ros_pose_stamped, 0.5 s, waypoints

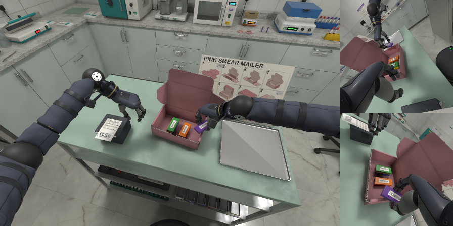R 525 -148 980, 0 0 -100, 82 57 0, 29, tips 15 26 124, 23 70 125, 6 70 125, -10 43 56, -22 41 51. L 552 157 999, -1 -5 -100, 7 100 -5, 30, tips 15 -24 124, 24 -69 125, 6 -69 125, -10 -40 66, -21 -39 59. Base. Head 0 49. Camera 128 0 1515, 66 0 -75, 0 -100 0
right_pose: {position: {x: 0.5249, y: -0.1480, z: 0.9803}, orientation: {x: 0.463, y: 0.887, z: -0.002, w: 0.000}}
right_gripper: {position: 0.0285}
right_thumb: {thumb_x: 0.0154, thumb_y: 0.0263, thumb_z: 0.1239}
right_index: {index_x: 0.0233, index_y: 0.0697, index_z: 0.1254}
right_middle: {middle_x: 0.0061, middle_y: 0.0700, middle_z: 0.1247}
right_ring: {ring_x: -0.0100, ring_y: 0.0431, ring_z: 0.0558}
right_little: {little_x: -0.0218, little_y: 0.0415, little_z: 0.0511}
left_pose: {position: {x: 0.5521, y: 0.1574, z: 0.9988}, orientation: {x: -0.036, y: -0.999, z: 0.025, w: 0.002}}
left_gripper: {position: 0.0299}
left_thumb: {thumb_x: 0.0151, thumb_y: -0.0243, thumb_z: 0.1243}
left_index: {index_x: 0.0237, index_y: -0.0690, index_z: 0.1252}
left_middle: {middle_x: 0.0063, middle_y: -0.0694, middle_z: 0.1253}
left_ring: {ring_x: -0.0099, ring_y: -0.0403, ring_z: 0.0658}
left_little: {little_x: -0.0210, little_y: -0.0385, little_z: 0.0595}
base: {forward: 0.0000, left: 0.0000, turn_left: 0.000}
head: {pan: 0.002, tilt: 0.854}

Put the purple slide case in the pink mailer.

right_pose: {position: {x: 0.5470, y: -0.1009, z: 0.9773}, orientation: {x: 0.297, y: 0.955, z: -0.003, w: 0.000}}
right_gripper: {position: 0.0134}
right_thumb: {thumb_x: 0.0174, thumb_y: 0.0470, thumb_z: 0.1179}
right_index: {index_x: 0.0221, index_y: 0.0583, index_z: 0.1224}
right_middle: {middle_x: 0.0059, middle_y: 0.0605, middle_z: 0.1218}
right_ring: {ring_x: -0.0101, ring_y: 0.0427, ring_z: 0.0558}
right_little: {little_x: -0.0212, little_y: 0.0412, little_z: 0.0514}
left_pose: {position: {x: 0.5521, y: 0.1575, z: 0.9988}, orientation: {x: -0.036, y: -0.999, z: 0.025, w: 0.002}}
left_gripper: {position: 0.0304}
left_thumb: {thumb_x: 0.0147, thumb_y: -0.0239, thumb_z: 0.1248}
left_ring: {ring_x: -0.0100, ring_y: -0.0403, ring_z: 0.0656}
left_little: {little_x: -0.0211, little_y: -0.0390, little_z: 0.0588}
head: {pan: 0.003, tilt: 0.852}
